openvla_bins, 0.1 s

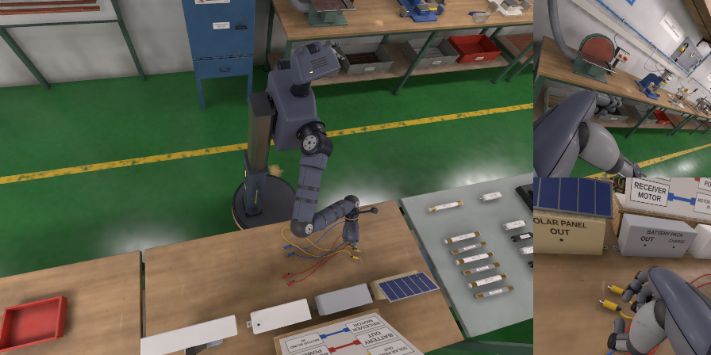R 443 320 1313, 31 61 72, -25 79 -56, 14, tips 17 25 106, 17 66 108, 7 44 74, -10 40 66, -21 39 59. L 428 -731 1535, 92 2 40, 15 91 -40, 96, tips 15 12 123, 21 -106 124, 4 -106 125, -13 -107 122, -28 -104 102. Base. Camera 1310, 8 -48 -87

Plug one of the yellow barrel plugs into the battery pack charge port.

128 128 128 128 128 128 32 128 130 127 128 126 127 127 128 127 128 128 128 128 128 128 128 128 128 128 128 128 255 128 128 128 128 128 128 128 128 128 128 128 128 128 128 128 128 128 128
